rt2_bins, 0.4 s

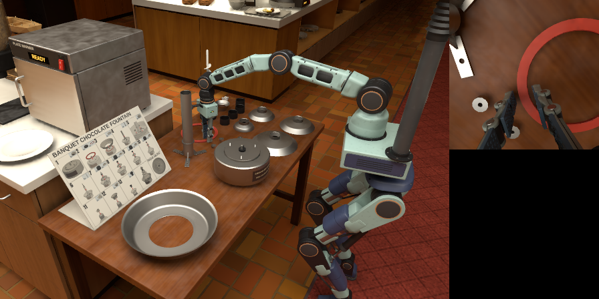R 707 -79 26, 0 0 -100, 77 -64 0, 30. Base. Camera 151 1313 923, 27 -80 -54, -95 -33 1

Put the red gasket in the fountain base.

0 128 128 127 128 128 128 240 128 128 128
